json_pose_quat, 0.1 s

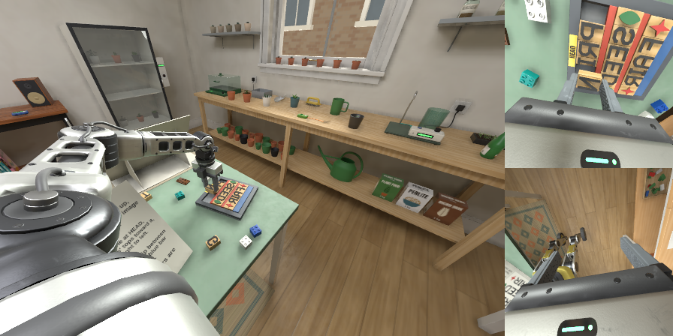R 312 -345 1241, 0 0 -100, 0 -100 0, 110. L 398 527 896, 0 0 -100, 24 -97 0, 41. Base. Head 40 36. Camera 107 56 1374, 62 52 -59, 64 -77 0
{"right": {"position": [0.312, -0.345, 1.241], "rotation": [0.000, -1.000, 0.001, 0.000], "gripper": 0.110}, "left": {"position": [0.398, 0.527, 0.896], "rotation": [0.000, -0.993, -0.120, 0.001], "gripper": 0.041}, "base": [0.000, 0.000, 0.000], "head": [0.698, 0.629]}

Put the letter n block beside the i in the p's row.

{"left": {"position": [0.392, 0.537, 0.889], "rotation": [0.001, -0.990, -0.144, 0.001], "gripper": 0.001}}
